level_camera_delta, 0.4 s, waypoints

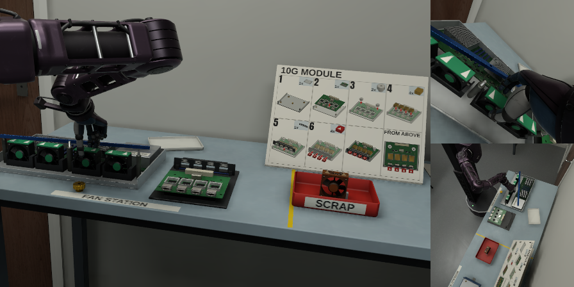R -299 379 1058, 0 100 0, 20 0 98, 44, tips 13 11 105, 20 67 105, 5 68 105, -8 34 55, -18 33 50. Base. Camera 447, 2 31 95, 100 -5 0

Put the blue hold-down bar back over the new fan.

R483450527500487505486t500511499i500494500m500493499r500500500l500500500 B500500500
